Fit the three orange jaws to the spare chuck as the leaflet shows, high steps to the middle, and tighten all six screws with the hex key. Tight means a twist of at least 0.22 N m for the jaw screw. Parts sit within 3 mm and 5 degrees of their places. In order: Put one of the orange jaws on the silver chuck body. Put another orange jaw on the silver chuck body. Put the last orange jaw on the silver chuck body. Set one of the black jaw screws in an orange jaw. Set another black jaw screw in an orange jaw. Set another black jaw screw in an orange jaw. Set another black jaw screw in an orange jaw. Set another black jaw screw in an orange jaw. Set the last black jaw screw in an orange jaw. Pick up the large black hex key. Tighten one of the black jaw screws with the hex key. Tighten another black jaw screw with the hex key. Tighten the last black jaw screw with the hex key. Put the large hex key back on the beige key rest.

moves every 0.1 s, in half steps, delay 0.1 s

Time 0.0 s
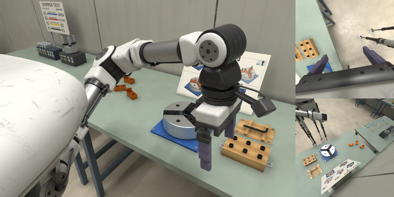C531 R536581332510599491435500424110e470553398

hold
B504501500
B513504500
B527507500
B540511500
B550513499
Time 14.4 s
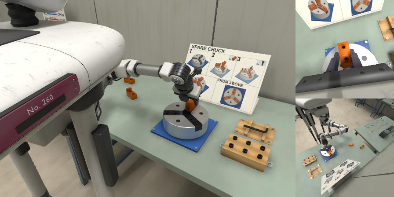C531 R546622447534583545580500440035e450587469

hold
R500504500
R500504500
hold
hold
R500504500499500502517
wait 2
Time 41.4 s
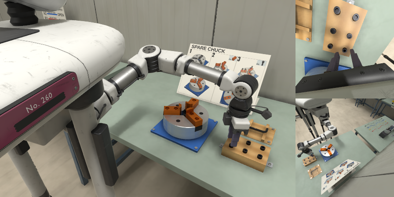C531 R574633393501600501489501401034e499567445

R502520501497500501491
R500522500
R500520500500500500500
R500514500
R500506500
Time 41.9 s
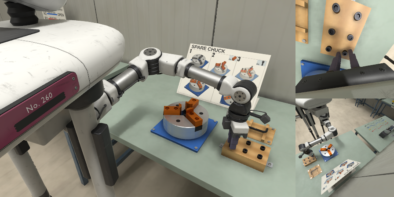C531 R574638393500600500489500401025e500569445

hold
R500500500500500500475
hold
hold
hold
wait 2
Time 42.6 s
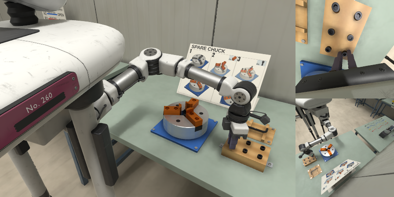C531 R574639393500600500489500401015e500570445

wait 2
R500488500
R500474500
R500450500
R499430502
R495420502
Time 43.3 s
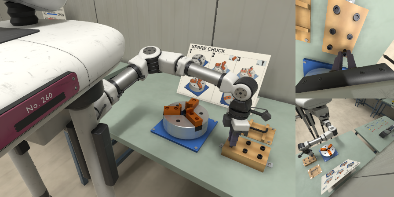C531 R574631393500600500489500401015e499565444

R483422502
R461436508
R439450512e456490530
R418462516e442508546
R408472522e433504547
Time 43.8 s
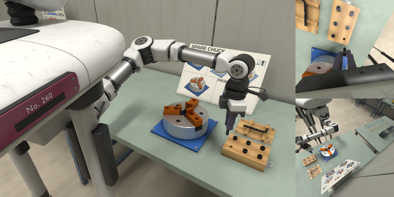C531 R564614394501600500489500401015e489560450

R407478528
R412482535
R422488546
R429492557
R438496566
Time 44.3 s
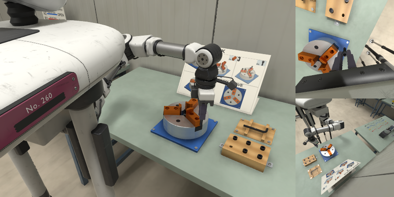C531 R542609404501600500489500401015e467559460

R446498576499500502500
R457504586
R463508591e423510514
R470508586e433506509
R477506574
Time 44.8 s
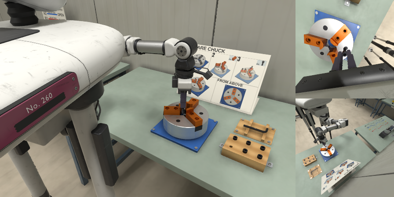C531 R529609426500600499489499401015e446562465

R484506553
R490504534
R496502516
hold
hold
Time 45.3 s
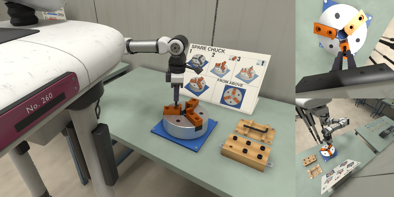C531 R526610436500600500489500401015e440564466

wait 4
R500502500
R501506498
R499514497
R499518497
R498522499
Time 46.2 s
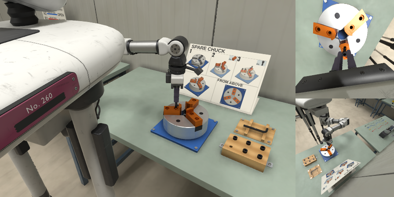C531 R526613436500600500489500401015e440565466

R500526500
R500526500
R500526500
R500524500
R500520500
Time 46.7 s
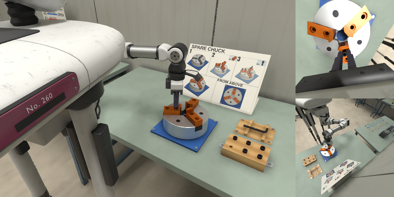C531 R526619436500600500489500401015e440567467

R500512500
R500506500
hold
R501502498500500500500
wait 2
R500502500500500500511
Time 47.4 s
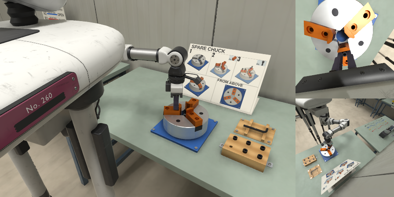C531 R526621436500600500489500401015e440568467

hold
hold
hold
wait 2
R500494500
R500486500
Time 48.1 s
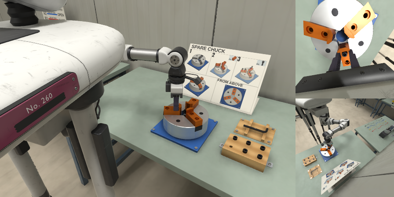C531 R526621436500600500489500401026e440568467

R504470497
R508454493500500500503
R525454484500500500504
R548470472
R571488459500500500503
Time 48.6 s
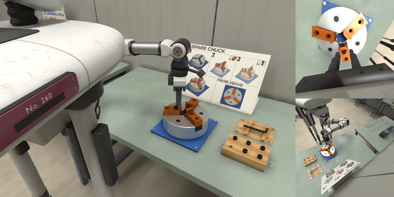C531 R529612434500600500489500401030e443564466

R582504452
R587520447
R588534448
R588542448
R588544448
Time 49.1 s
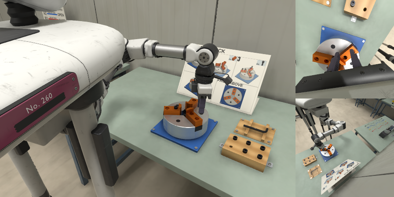C531 R554618419500600500489500401032e473564460

R588546448
R589548447500502500500
R583546450
R574540457
R558530466
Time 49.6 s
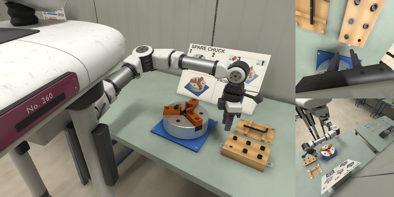C531 R574628407499600500488500401032e492569451

R539520476
R520512488
R508504498
hold
R500500500
hold
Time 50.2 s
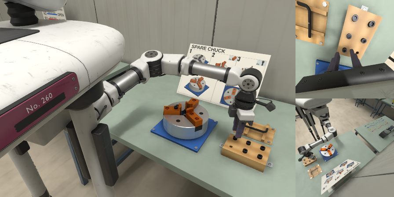C531 R582632402500600500488500401032e501572444

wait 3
R500504500
R500510500500500500495
R499518502
R499524502498500499493
R500524500
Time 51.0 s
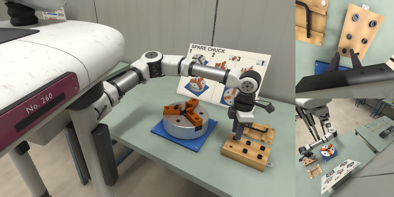C531 R582635403500600500488500401027e501573445

R500520500
R500514500
R500508500e502512501
hold
hold
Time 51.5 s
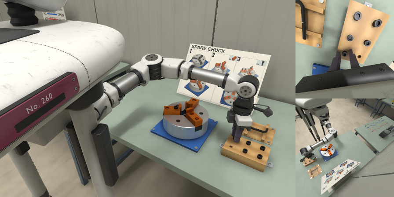C531 R582639403500600499488499401025e501576446

hold
R500500500500500500475
hold
hold
hold
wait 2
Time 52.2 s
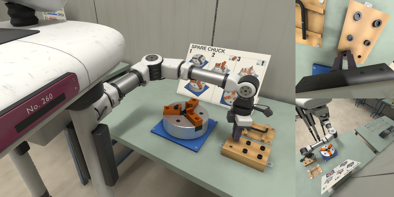C531 R582639403500600499488499401015e501576446

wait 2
R500488500
R500472500
R500446500
R499426502
R493418505
R483420511
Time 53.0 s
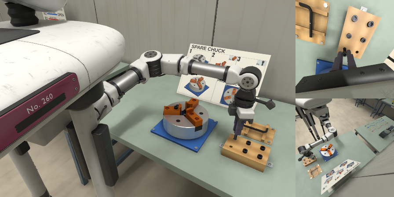C531 R582629403500600499488499401015e500571445

R461434522
R438448534
R419460542
R409468548
R404470549
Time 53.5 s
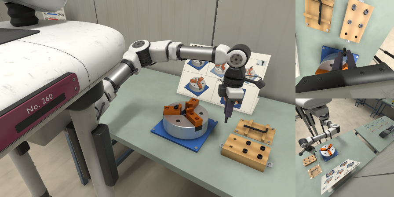C531 R567611411501600499488499401015e483561454

R404470549
R404472549
R407474549
R409482548e405504527
R410492546e408512522
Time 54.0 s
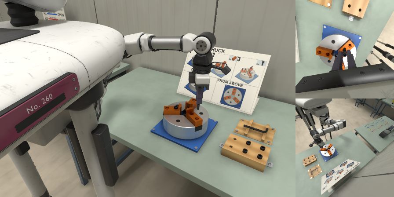C531 R544605422501600499488500401015e462559462

R416508545
R419520542
R431526537
R442530530
R461524522
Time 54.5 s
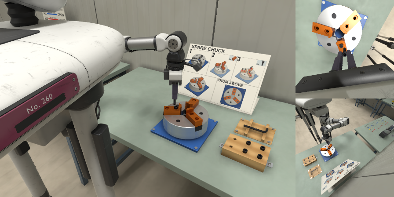C531 R522607434501600499488499401015e438563466

R477518512
R490510506
R496504503502500501500
hold
hold
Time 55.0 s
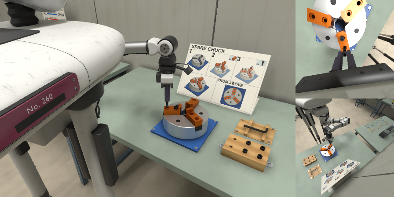C531 R516611437500600500488500401015e431566466

R501498498
hold
hold
hold
R500504500
R500508500
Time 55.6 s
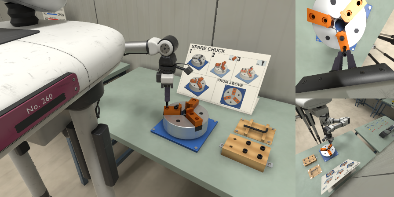C531 R516611437500600500488500401015e431566466

R500512500
R500516500
R500522500501500498500
R500524500
R500526500
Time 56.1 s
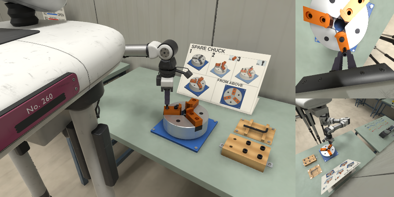C531 R516616437500600501488501401015e431568467

R500526500
R500522500
R500518500
R500512500
hold
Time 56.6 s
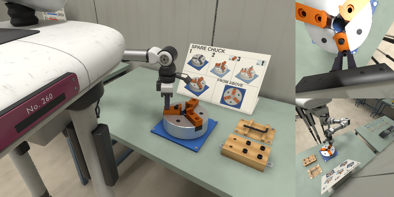C531 R516621437501600501488501401015e431571467

hold
R499502497500500500511
hold
hold
hold
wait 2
